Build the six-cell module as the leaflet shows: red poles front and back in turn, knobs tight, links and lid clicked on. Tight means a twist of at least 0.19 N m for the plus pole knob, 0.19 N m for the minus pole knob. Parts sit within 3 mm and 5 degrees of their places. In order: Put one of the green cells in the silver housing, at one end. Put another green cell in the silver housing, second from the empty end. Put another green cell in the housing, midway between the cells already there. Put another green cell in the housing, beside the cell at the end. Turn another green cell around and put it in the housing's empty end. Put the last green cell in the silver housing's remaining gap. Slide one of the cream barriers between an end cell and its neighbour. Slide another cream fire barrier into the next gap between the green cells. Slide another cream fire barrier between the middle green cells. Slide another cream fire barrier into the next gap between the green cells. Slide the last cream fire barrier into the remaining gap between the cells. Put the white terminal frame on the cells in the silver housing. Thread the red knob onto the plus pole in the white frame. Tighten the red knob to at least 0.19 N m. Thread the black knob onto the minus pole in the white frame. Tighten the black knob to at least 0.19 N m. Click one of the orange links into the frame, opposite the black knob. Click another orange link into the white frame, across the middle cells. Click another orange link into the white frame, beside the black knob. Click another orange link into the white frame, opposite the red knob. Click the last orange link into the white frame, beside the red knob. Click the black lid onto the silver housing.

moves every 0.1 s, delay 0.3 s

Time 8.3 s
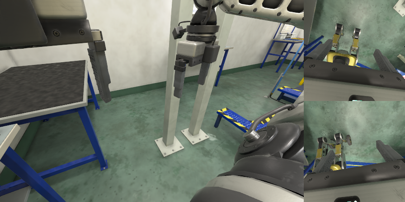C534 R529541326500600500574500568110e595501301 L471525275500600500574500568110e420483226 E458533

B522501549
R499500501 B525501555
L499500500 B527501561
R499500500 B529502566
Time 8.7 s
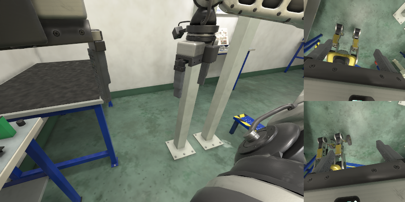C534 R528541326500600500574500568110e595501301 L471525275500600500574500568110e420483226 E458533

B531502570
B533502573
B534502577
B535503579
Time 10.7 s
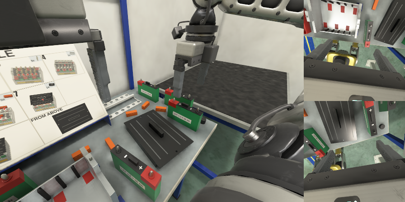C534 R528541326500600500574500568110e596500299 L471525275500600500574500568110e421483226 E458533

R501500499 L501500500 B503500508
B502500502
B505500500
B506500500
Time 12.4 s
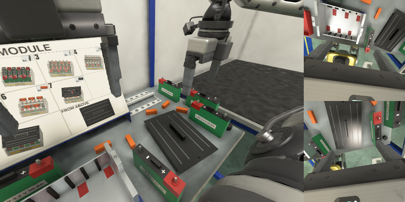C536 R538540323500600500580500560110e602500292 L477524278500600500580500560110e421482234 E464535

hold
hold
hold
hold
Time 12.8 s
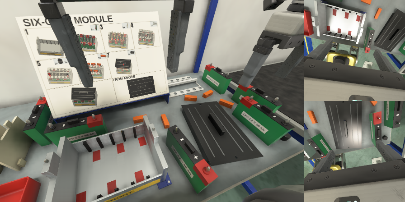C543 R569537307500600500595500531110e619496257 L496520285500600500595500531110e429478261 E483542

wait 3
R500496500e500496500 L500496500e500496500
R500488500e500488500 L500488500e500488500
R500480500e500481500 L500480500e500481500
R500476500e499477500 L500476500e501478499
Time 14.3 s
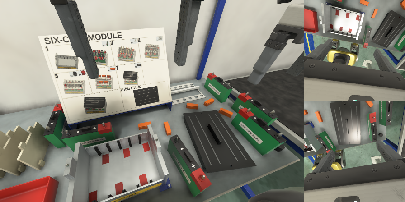C543 R570536306500600500596500530110e619496255 L496519285500600500596500530110e429478262 E483543

hold
hold
L500500500
R501500500500501501500
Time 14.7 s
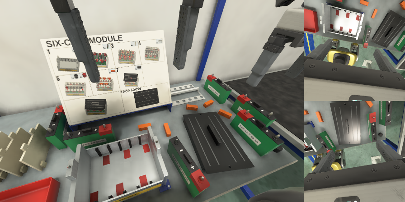C543 R570537306500600500596500530110e619496255 L496520285500600500596500530110e429478262 E483543

R502501500500502501500
R504502499500502502500
R505503499500503503500
R505503500500504503500
R505504500499504504500
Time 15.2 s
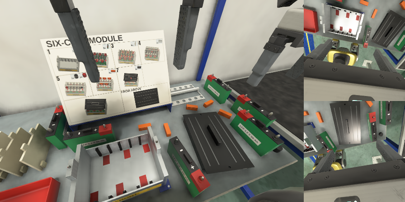C543 R571537306498600500596502527110e620498255 L496520285500600500596500530110e429478262 E483543

R505506499499504505500
R505507500499504505500e507519499
R504507500499504505500e507522502
R501508501499504505500e506521503
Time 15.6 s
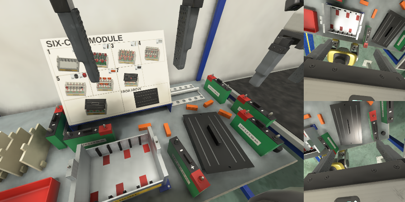C543 R573539306491600500597508521110e623504253 L496520285500600500596500530110e429478262 E483543

R499509501498503505500e505521505
R497510502498502505500e504522507
R495509504498502504500e503523511
R493508504498501504500e501522514
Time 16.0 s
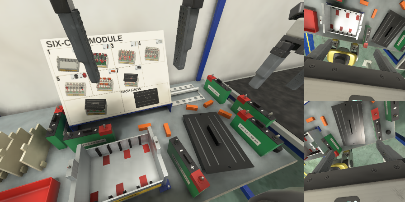C543 R573543306483599498597517516110e625514255 L496520285500600500596500530110e429478262 E483543

R491508504498499503500e499518516
R489507505499498502500e498515517
R488505506499498501500e497512519
R487503506499498499500e495510521
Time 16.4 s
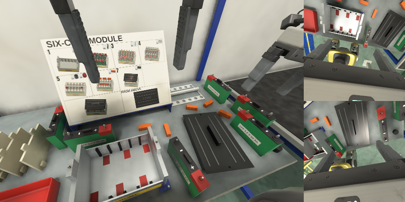C543 R570547308477597495596523514110e626523260 L496520285500600500596500530110e429478262 E483543

R487502506499497498500e493506521
R487500506500497498500e493504520
R488499506501498497500e491503521
R489498505501498495500e492496518 Le500500500
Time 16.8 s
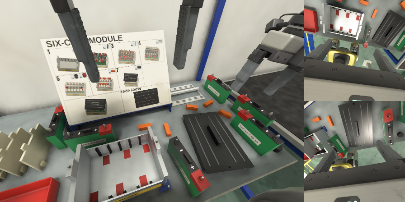C543 R565548310478597494596523517110e624526267 L496520285500600500596500530110e429478262 E483543

R491497505501498494500e492491515
R491494505502498493500e491488515
R492494505503498494500e492489513
R495495504502499494500e493491511
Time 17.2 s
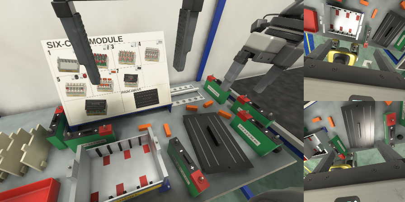C543 R561549312483598493596518520110e621528275 L496521285500600500596500530110e429478262 E483543

R497496503502499495500e493491509
R497496503502499495500e495490506
R498496503502500496500e495490505
R499496502502500497500e497493503
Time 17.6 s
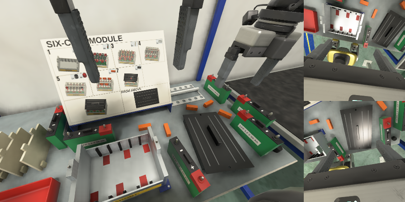C543 R558545314494600497597507523110e617522282 L496520285500600500596500530110e429478262 E483543

R499497501501500497500
hold
hold
R501500500501500500500
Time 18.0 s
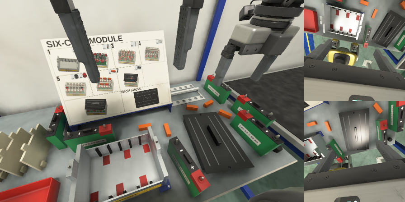C543 R557544315499600499597501523110e615519284 L496520285500600500596500530110e429478262 E483543

hold
hold
R500498501500500500460 L499500501500500500460
R502492502500502500460 L494500503500499500460
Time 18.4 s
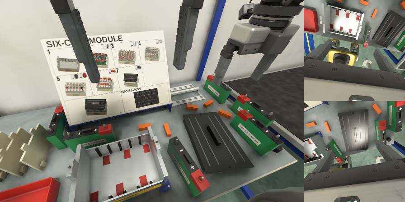C543 R557544315500600500597500523110e615519284 L496520285500600500596500530110e429478262 E483543

R505487503500505500460 L487500507500498500460
R512491507500509500480e502497496 L479502512500496500481
R519499512499513500500e506500491 L471506517500493500500
R522506513500516500500e507504490 L464510520500490500500
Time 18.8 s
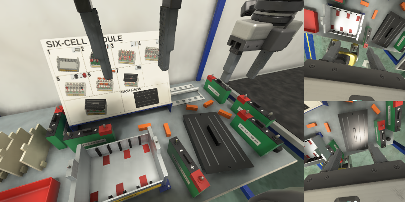C543 R558540316500600500598500520053e615518285 L494520286500600500595500531063e427479262 E483543

R521511513500518500500 L458513520500488500500
R519514512500518500500 L454514514500486500500
R517515511500518499500 L453515506500484500500
R516514509500518499500 L453515499500483501500e466510479
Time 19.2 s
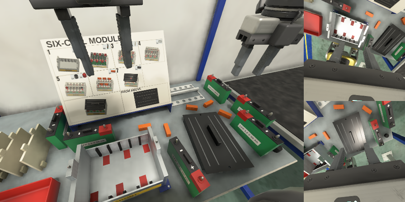C543 R567543322500600500600500496049e617519281 L478524294501600500590499544050e416483260 E483543

R516513509500518500500 L453516493500483501500e466510475
R516513508500518500500 L454516488500483500500e466512472
R516514507501518500500 L454516485500483500500e467513469
R516514506501518500500 L455515483500483501500
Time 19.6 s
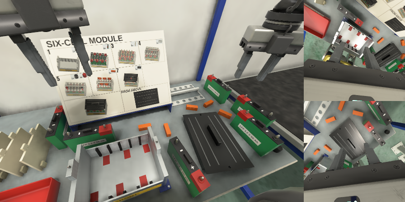C543 R574549326500600499595500469049e619522278 L457531294500600500576499565050e400488251 E483543

R516514504500518500500 L456515481500483501500
R516515502500518500500 L456515479499483500500
R516515500500518500500 L457515478499483500500
R516515496500518499500 L457516478500484501500e480522461
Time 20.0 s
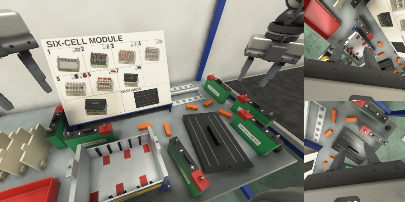C543 R581554329500600500585500447049e621525275 L440537288500600501559499581050e389493241 E483543

R515515492500518499500 L457516477500485501500e484523460
R513514486500518500500 L457515477499486500500
R511512481500518500500 L458515478499487500500
R509511478500518500500 L463517481500490501500
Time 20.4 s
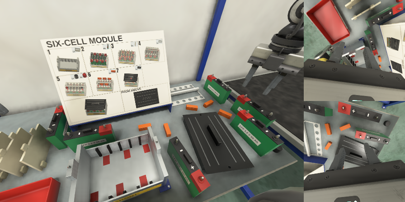C543 R588562327500600500564500423049e624529269 L418546277500600501534499594050e377506219 E483543

R508512476500517500500 L470518484500493501500
R508515476500515500500e504516473 L480518490499496500500
R507517479500511500500 L489516495
R505516486500506500500 L496509498500500501500
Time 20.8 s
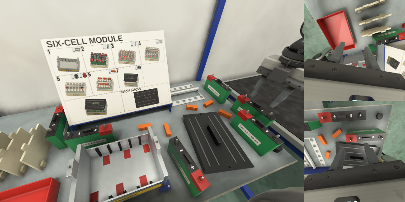C543 R593567318500600500541500409049e627534258 L402553268500600501518499598050e374519205 E483543

R503514491e501499487 L499503500
R501508496
R500503499
L500499500
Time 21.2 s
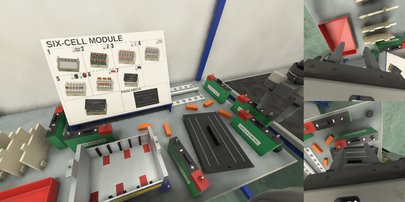C543 R595573311500600500530500405049e627538251 L399557267500600500517500599050e374521202 E483543

hold
R500501500
R500509500
R500517500
R500520500
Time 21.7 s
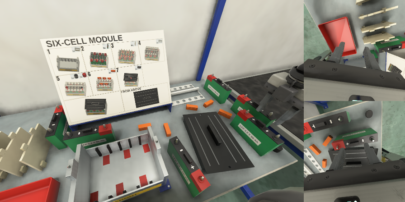C543 R595575311500600500530500405049e627537249 L399557267500600500517500599050e374521202 E483543

R499518500
R499512500
R500507500
R501504500
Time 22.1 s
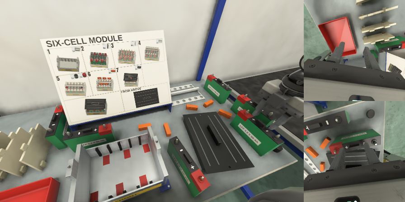C543 R595583311500600500530500405049e628537247 L399557267500600500517500599050e374521202 E483543

R500503500
hold
hold
R500500500500500500460
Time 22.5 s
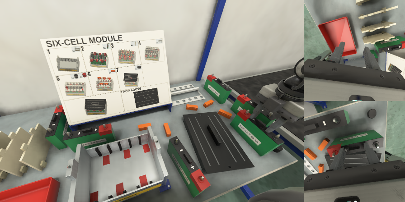C543 R595585311500600500530500405049e628537247 L399557267500600500517500599050e374521202 E483543

R500500500500500500460
R500500500500500500467
hold
R500499500
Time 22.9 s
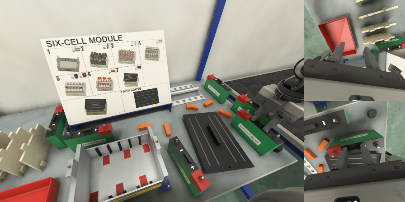C543 R595585311500600500530500405027e628537247 L399557267500600500517500599050e374521202 E483543

R500494500
R500488500
R500480501
R499477501
R499476500
R500479500e500503503
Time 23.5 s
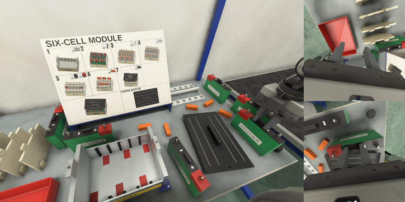C543 R595582311500600500530500405028e627536247 L399557267500600500517500599050e374521202 E483543

R500488500
hold
R500498500
hold
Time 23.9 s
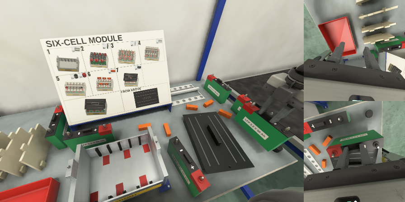C543 R595574311500600500530500405028e627537249 L399557267500600500517500599050e374521202 E483543

R498496499
R490492497
R480486495
R468483493
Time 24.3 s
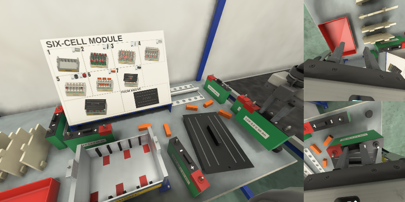C543 R595574311500600500530500405028e627537249 L399557267500600500517500599050e374521202 E483543

R459482490
R454482489
R452482489
R451481488
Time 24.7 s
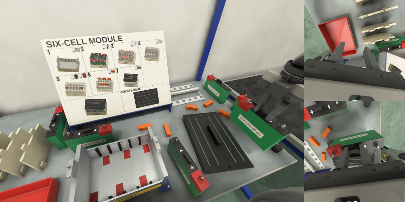C543 R582568307500600500530500405028e627534255 L399557267500600500517500599050e374521202 E483543

R451481488
R451482489
R451482489e477473543
R451481488500500501500e471469541
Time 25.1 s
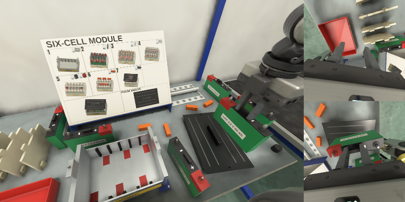C543 R563562303500600500530500405028e624529267 L399557267500600500517500599050e374521202 E483543

R451480488e465468540
R450481489e461467537
R450481489
R450481489
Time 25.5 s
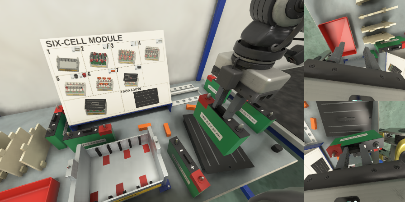C543 R539554297500600500530500405028e609514290 L399557267500600500517500599050e374521202 E483543

R450482489
R450484489e450474517
R452487489e451477512
R459497490e458485509
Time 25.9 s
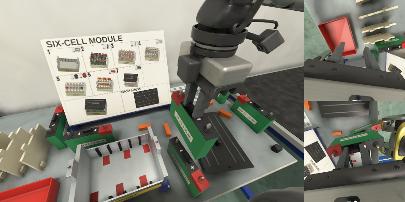C543 R518547292500600500530500405028e588501303 L399557267500600500517500599050e374521202 E483543

R468507493e467493507
R481512497e481499505
R492510499e493502503
R499505500e499502502
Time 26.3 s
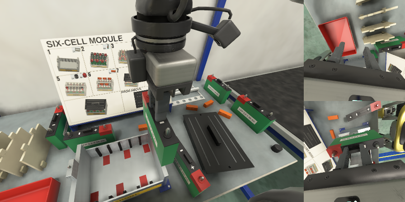C543 R500546287500600500530500405028e569495307 L399557267500600500517500599050e374521202 E483543

Re500500500
hold
hold
R500504500
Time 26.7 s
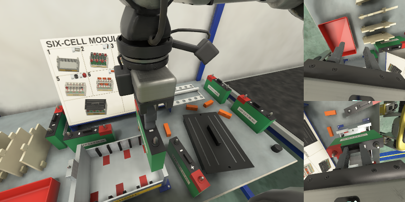C543 R498550287500600500530500405028e567495308 L399557267500600500517500599050e374521202 E483543

R501511500500500501500
R501520500
R500525500
R501524499
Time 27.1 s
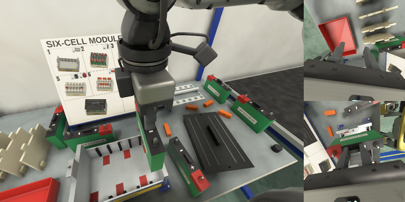C543 R498553287499600500530500405028e568497309 L399557267500600500517500599050e374521202 E483543

R502520499
R502515500e500506502
R502513501e500503501
R501511500
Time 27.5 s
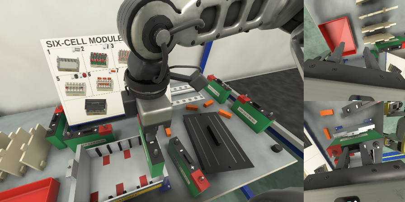C543 R499564287499600500530500405028e567502312 L399557267500600500517500599050e374521202 E483543

R501510499
R500511500
R500513500
R500517500
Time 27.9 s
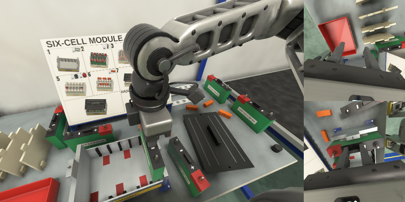C543 R499570287499600500530500405028e566504312 L399557267500600500517500599050e374521202 E483543

R500520499
R500517499
R500512499
R500508500
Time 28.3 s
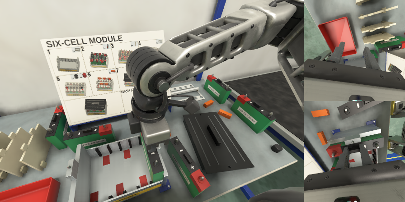C543 R499579287499600500530500405028e565509314 L399557267500600500517500599050e374521202 E483543

R500505500
hold
hold
E502500
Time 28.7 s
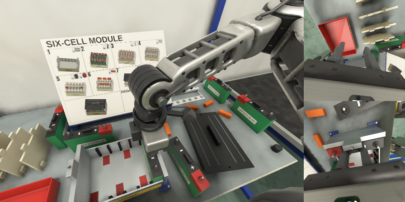C543 R499584287499600500530500405028e564512315 L399557267500600500517500599050e374521202 E483543

E518506
E542516
E562524
E563524
E543516
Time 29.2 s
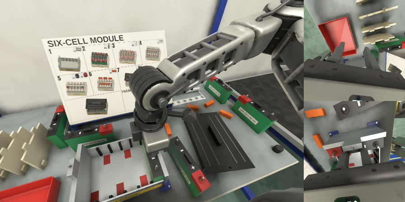C544 R502584287499600500527500404028e567511313 L401557271500600500521500598050e373521207 E486543

hold
hold
hold
hold
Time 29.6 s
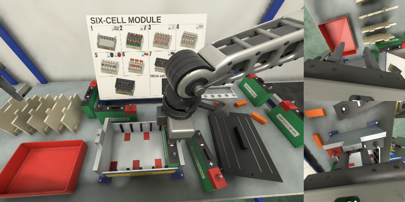C549 R516582287499600500503500400028e586509296 L414555295500600500544500590050e372519239 E499548

hold
hold
R500501500500500500512
hold
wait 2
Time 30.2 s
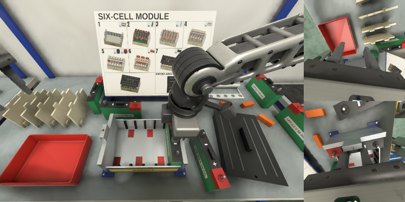C549 R517582286499600500502500400028e587509295 L415555296500600500545500589050e372519241 E500549

R500499500 L500498501
R500493500 L502490503500499500500
R501485500 L506484509500497500500
R504475500500503500500 L513487521500494500500
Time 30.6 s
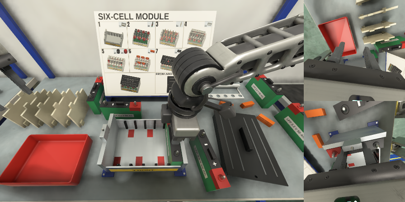C549 R517582286499600500502500400040e587509295 L415554296500600500545500589050e372519241 E500549

R509469501500506500500e512482487 L520495532500491500500e513476531
R519469504499511500500e522483481 L525505540500487500500e518476536
R529471505499515500490 L527512543501485500500e521482539
R534477505500518499500 L528517544501484500500e524487540
